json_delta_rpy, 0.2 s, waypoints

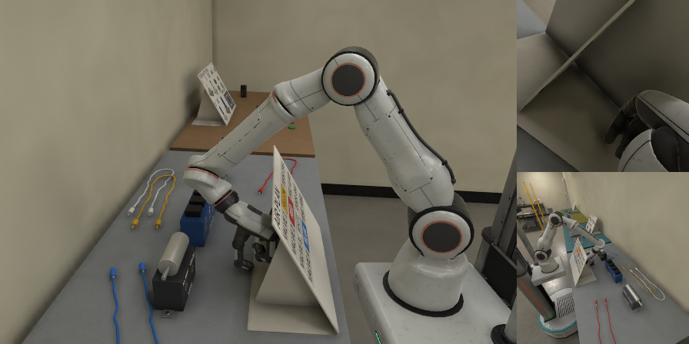R 409 -126 867, -7 23 -97, -99 13 10, 31, tips 23 30 159, 23 103 160, 9 62 105, -14 57 94, -30 56 85. Base. Camera 479 699 1509, -5 -91 -41, -100 4 3

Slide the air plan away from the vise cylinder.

{"arm": {"position": {"x": 10.0, "y": -0.4, "z": 0.0}, "rotation": {"roll": 0.0, "pitch": -0.3, "yaw": 0.2}, "grip": 0.15, "thumb": {"thumb_x": 1.0, "thumb_y": 9.2, "thumb_z": -3.1}, "index": {"index_x": 1.2, "index_y": -9.7, "index_z": -2.8}, "middle": {"middle_x": 0.0, "middle_y": 0.0, "middle_z": -4.0}, "ring": {"ring_x": 0.0, "ring_y": 0.0, "ring_z": -4.0}, "little": {"little_x": 0.0, "little_y": 0.0, "little_z": -4.0}}, "base": {"forward": 0.2, "left": 0.3, "turn_left": 0.0}}
